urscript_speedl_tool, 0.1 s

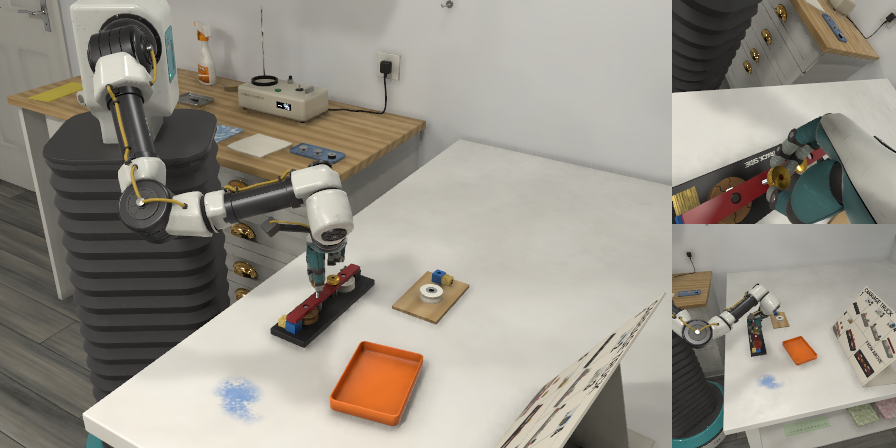R -30 742 1155, 0 100 0, -8 0 100, 17, tips 15 30 124, 25 61 125, 6 62 125, -10 43 56, -22 42 51. Base. Camera 825, 0 47 88, 100 -1 0

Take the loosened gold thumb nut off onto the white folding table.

speedl(in_tool([-0.029, -0.023, -0.006, -0.01, 0.00, 0.57]), a=5)
rq_move(249)
set_thumb([0.000, 0.000, 0.000])
set_index([0.000, 0.000, 0.000])
set_middle([0.000, 0.000, 0.000])
set_ring([0.000, 0.000, 0.000])
set_little([0.000, 0.000, 0.000])
set_base([0.000, 0.000, 0.00])
